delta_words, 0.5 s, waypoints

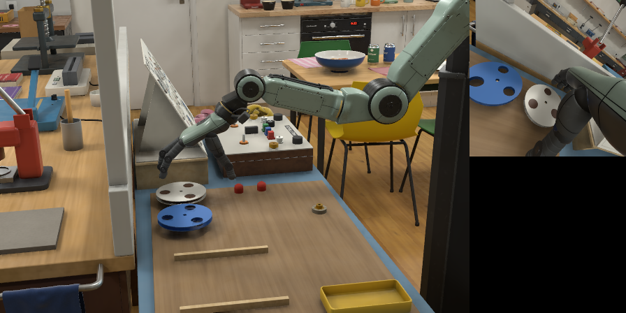R -107 574 1452, -5 100 -5, -100 -5 1, 115, tips 20 -29 138, 27 142 139, 5 141 140, -16 142 135. Base. Camera 656, -1 34 94, 100 2 0

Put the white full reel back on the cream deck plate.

R left 49 down 15 near 1 ccw 6 tipleft 1t500501500i500500500 B500500500
